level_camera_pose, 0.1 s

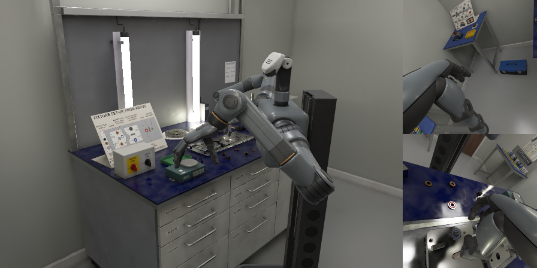R 160 653 1947, -2 100 3, 6 3 -100, 18, tips 17 23 108, 26 70 109, 6 44 75, -13 40 66. L -12 406 948, 0 100 0, 100 0 -1, 96, tips 17 13 122, 29 -106 123, 6 -107 125, -18 -107 121. Base. Camera 733, 0 32 95, 100 0 0
R540663737498600503506503400018t500500500i500500500m500500500r500500500 L497602487500600500600500499096t500500500i500500500m500500500r500500500 B500500500

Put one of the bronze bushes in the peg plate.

R536660737498600503499503400018t500499500
